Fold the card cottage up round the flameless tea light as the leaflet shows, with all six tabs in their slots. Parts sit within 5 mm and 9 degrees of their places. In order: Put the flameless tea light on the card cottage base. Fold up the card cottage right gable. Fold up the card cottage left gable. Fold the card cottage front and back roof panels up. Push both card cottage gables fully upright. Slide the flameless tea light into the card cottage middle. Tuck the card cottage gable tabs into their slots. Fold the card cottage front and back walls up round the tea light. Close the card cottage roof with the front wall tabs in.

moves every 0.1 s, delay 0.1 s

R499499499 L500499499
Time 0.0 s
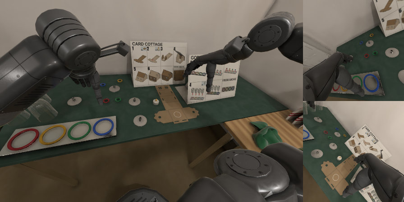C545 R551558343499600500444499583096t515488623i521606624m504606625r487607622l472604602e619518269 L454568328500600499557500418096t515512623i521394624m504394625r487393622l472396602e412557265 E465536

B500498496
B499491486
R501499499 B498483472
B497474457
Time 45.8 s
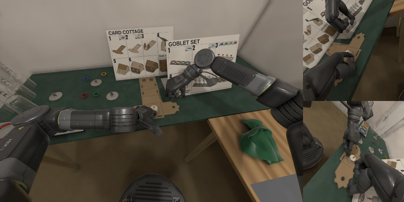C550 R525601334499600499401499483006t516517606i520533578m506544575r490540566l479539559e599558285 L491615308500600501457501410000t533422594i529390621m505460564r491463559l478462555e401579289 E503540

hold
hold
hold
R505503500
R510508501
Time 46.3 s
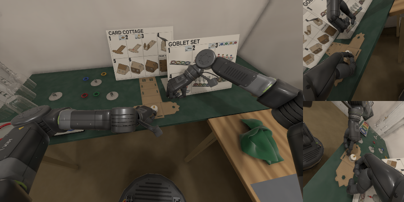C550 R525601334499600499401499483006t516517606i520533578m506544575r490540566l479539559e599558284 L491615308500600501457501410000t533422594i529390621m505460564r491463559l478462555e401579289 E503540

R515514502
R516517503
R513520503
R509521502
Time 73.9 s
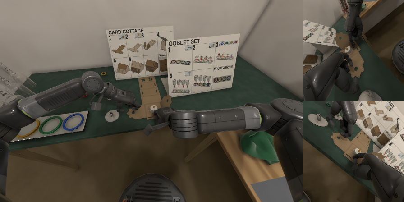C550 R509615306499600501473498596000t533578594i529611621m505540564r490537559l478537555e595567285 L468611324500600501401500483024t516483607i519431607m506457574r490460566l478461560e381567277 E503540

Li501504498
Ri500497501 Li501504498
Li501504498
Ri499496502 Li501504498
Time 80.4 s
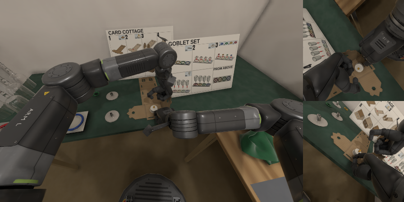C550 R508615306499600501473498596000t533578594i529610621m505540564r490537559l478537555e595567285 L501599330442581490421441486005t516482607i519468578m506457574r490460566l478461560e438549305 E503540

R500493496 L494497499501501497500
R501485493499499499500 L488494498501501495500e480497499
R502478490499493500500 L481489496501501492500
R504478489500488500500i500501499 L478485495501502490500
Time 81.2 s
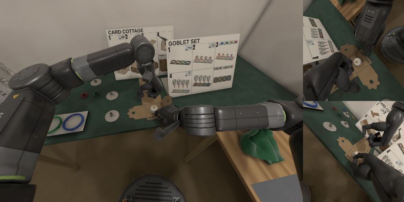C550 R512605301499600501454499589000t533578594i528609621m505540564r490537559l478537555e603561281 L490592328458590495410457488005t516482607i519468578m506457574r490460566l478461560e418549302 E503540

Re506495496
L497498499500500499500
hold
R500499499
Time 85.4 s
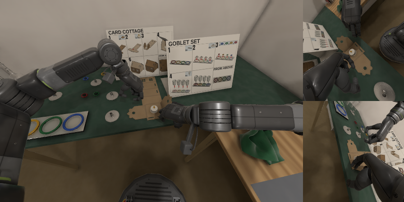C550 R517603303508598520418495557044t515517624i524575626m506576625r490540566l478539560e611556274 L471594329469595499405469497020t516482607i521438613m506457574r490460566l478461560e398554293 E503540

R502497503506485496500i500501500r500500501 L481504500500503496500i501496502
R503497503507485496500r500500501 L482505500500503496500i501495502
R503497502507485495500e506492495 L483504501500503496500i500495502
R502497502506486496500 L483504502500503497500i500495502
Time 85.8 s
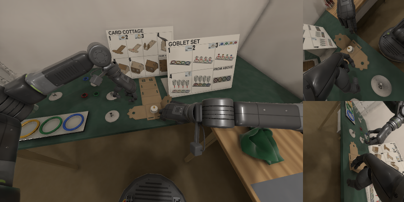C550 R519602305509595530408496540041t515519624i524575625m506575625r490540566l479539560e614554272 L464596330474597500403474500023t516482607i522433615m506457574r490460566l478461560e392556289 E503540

R501497502507486496500 L482504502500503497500i500495501
R501497503508487497500 L482505502500503497500i500495501
R501496503511489498500 L483505502500503497500i500495501
R501496503512490499500 L484505502500503498500i500495501
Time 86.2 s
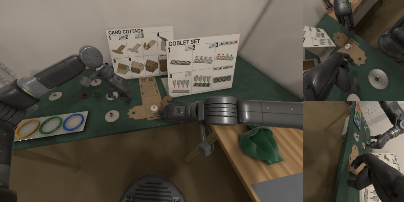C550 R519601307507591541402498521042t515519624i524575625m506575625r490540566l479539560e615552270 L457598331478598501402478504026t516482607i522426617m506457574r490460566l478461560e387558285 E503540

R502497502513490499500 L484506502500503499500i500495501
R502497502513490500500 L484507502500503499500i501495501
R500498503513490500500 L485509502500503499500i501495501
R500498504513490500500 L484510503500502498500i500495501
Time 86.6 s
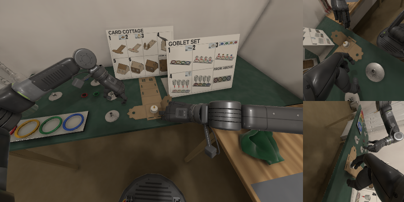C550 R519600309502583556400497507042t515519624i524575625m506575625r490540566l479539560e618553266 L451600332481598502402481508029t516482607i522420619m506457574r490460566l478461560e385560282 E503540

R500498505514490500500 L485511503500502498500i500495500
R500498506514490500500 L485511504500503499500i500495500
R500499507514490500500 L485512503500503499500i500495500e496501496
R499500509514491500500 L485512503500503499500i500495500
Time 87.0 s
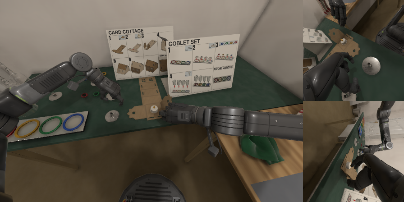C550 R519599312494571570400497494042t515519624i524575625m506575625r490540566l479539560e621555263 L445605334483599502402483512032t516482607i522413619m506457574r490460566l478461560e383562279 E503540

R498502513514494500500 L486512503500502498500i500495500
R496505516514496501500 L487513503500502499500i501495500
R493509520514498502500 L488512504500502499500i501495500
R493511521512499502500 L489510504500502499500i500495500
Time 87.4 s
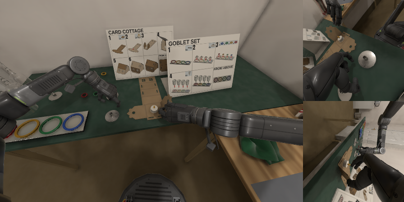C550 R518599317487557581401500484042t515519624i524575625m506575625r490540566l479539560e621559261 L440610335485599503402485515035t516482607i522407619m506457574r490460566l478461560e381563278 E503540

R494510517510500502500 L492507503500502499500i500495499
R497506511507500501500 L495504501i500495499
R499503504 L498502499i500495499
Li501495499
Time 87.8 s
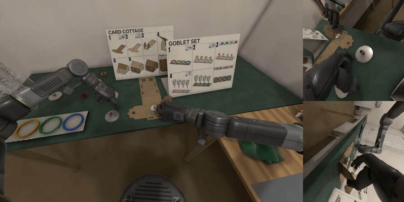C550 R515603324485546588401500483042t515519624i524575625m506575625r490540566l479539560e619568262 L436613337487599503403486518038t516482607i523401619m506457574r490460566l478461560e381564277 E503540

Li501495499
R500499500 Li502495499
Rt500502500i500498500m500499500 Li502495499
R500499499t500505500i500495500m500495500 L500497499i501495499
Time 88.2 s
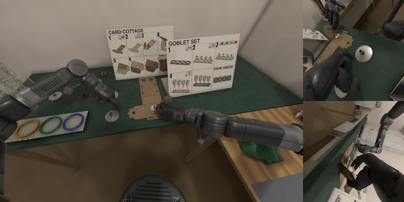C550 R515603325485545588401500483041t515519624i524575625m506575625r490540566l479539560e618569262 L436614337487599503402486518041t516482607i524395617m506457574r490460566l478461560e381564277 E503540

R499499498t500505500 L500493499i500495499
R498499497t500505500i500495500m500495500 L500492499i499495499
R497499498t500504500i500495500m500495500 Li499495498
R497499498t500504500i500495500m500495500 Li500495498
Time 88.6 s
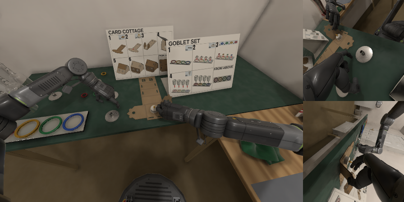C550 R515603325485545588401500483030t515524624i524569625m506570625r490540566l479539560e618569262 L436612336486599503403486518044t516482607i524390616m506457574r490460566l478461560e381564277 E503540

Rt500504500i500495500m500495500 Li500495498
R498499498t500504500i500495500m500495500 Li500495498
R498500498t500505500i500495500m500495500 Li500495498
R497500498t500505500i500495500m500495500 Li501495498
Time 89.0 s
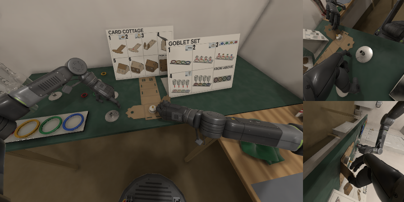C550 R514603324485545588401500483018t515529625i524562625m506562625r490540566l479539560e617570263 L436612336486599503403486518048t516482607i524383613m506457574r490460566l478461560e381564277 E503540

R497500498t500505500i500495500m500495500 Li501495498
Rt500505500i500495500m500495500 Li501495498
R498500499t499505500i500494500m500495500 Li500495497
R498499499t499505500i500494500m500495500 Li500495497
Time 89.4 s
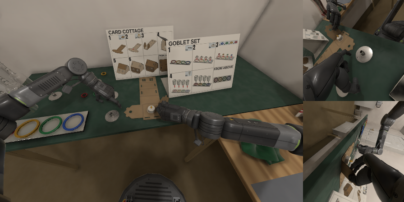C550 R513603324485545588401500483008t516534625i524557626m506557625r490540566l479539560e617571264 L436612336486599503403486518050t516482607i525377611m506457574r490460566l478461560e381564277 E503540

R498499499t500500499i500499500m500495500 Li500495497
Rt500505498i499497498m500499499 Li500495497
R499500500t502517494i498491497m500495497r500500498l500500498 Li500495497
Rt503528489i497486494m499491494r500500497 Li501496497
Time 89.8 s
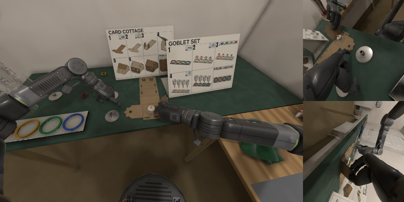C550 R512603324485545588401500483002t515537624i524555626m506552624r490540566l479539559e616571265 L436612337486599503403486518054t516482607i525370607m506457574r490460566l478461560e381564277 E503540

R500499499t504530486i496483492m499489493r500500497l500500497 Li501496497
Ri495482492r500500497 Li501496497
Rm500491495r500500497l501500498
Rr500500497l501501498
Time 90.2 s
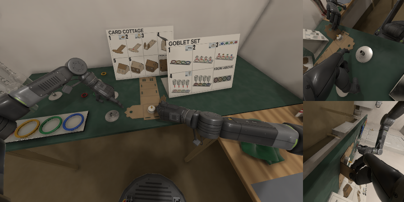C550 R512603324485545588401500483000t515540623i520554625m505550623r490540562l479539556e616571265 L436612337486599503403486518056t516482607i526365603m506457574r490460566l478461560e381564277 E503540

Rt504527487i499482492r500500497l501501498 Li500498499
hold
R501500499501500500500r500501497l500500498
R501501498501500500500 L501500499i500498499
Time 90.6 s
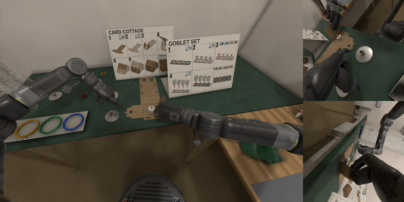C550 R512603324484544588401500483000t516539624i525554626m505550623r490540559l479540554e616571265 L436612337486599503403486518057t516482607i526363602m506457574r490460566l478461560e381564277 E503540

R502501496503500500500t501527487i495484492l500500498e501502497 L501501499
R502501495504500500500 L501502500i500498498
R502501494505500500500r499501499l500501499 L500503500i500497498
R502500494506500500500 L500503499
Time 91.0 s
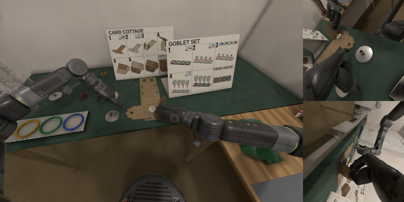C550 R512603324484540590401500483000t516539624i526553625m505550623r491541557l479540552e617572264 L436613337486599503403486518059t516482607i526361601m506457574r490460566l478461560e381564277 E503540

R502500493507500500500 L499503499i500498498
R501500493507500501500i494485493m500489493r500501499l500501499 L499502500i500498498
R501499493507500501500 L499502500
R501498493508500501500 L500502499
